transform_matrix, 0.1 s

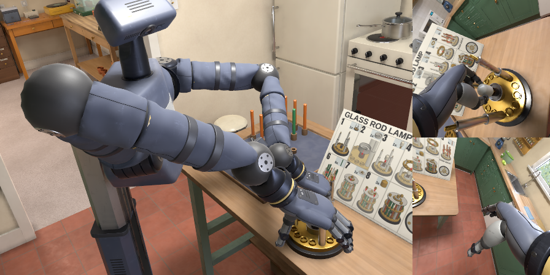R 414 -372 340, 0 0 -100, 100 0 0, 96, tips 15 -12 123, 21 106 124, 4 106 125, -13 107 122, -28 104 102. L 507 -21 111, 3 15 -99, -99 16 0, 15, tips 14 -26 124, 15 -67 125, 7 -45 62, -10 -43 56, -22 -42 51. Base. Camera 286 -917 892, -8 87 -49, 99 3 -11
right matrix: -0.001 1.000 -0.001 0.414 1.000 0.001 0.001 -0.372 0.001 -0.001 -1.000 0.340; gripper: 0.096; thumb: 0.015 -0.012 0.123; index: 0.021 0.106 0.124; middle: 0.004 0.106 0.125; ring: -0.013 0.107 0.122; little: -0.028 0.104 0.102
left matrix: -0.153 -0.988 0.028 0.507 -0.976 0.155 0.150 -0.021 -0.152 -0.004 -0.988 0.111; gripper: 0.015; thumb: 0.014 -0.026 0.124; index: 0.015 -0.067 0.125; middle: 0.007 -0.045 0.062; ring: -0.010 -0.043 0.056; little: -0.022 -0.042 0.051
base: 0.000 0.000 0.000

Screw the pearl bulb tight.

right matrix: -0.001 1.000 0.000 0.414 1.000 0.001 0.001 -0.372 0.001 0.000 -1.000 0.340
left matrix: -0.287 -0.957 0.048 0.507 -0.946 0.291 0.144 -0.022 -0.151 -0.004 -0.988 0.111; gripper: 0.000; thumb: 0.016 -0.036 0.121; index: 0.016 -0.057 0.122; middle: 0.007 -0.044 0.063; little: -0.021 -0.042 0.051
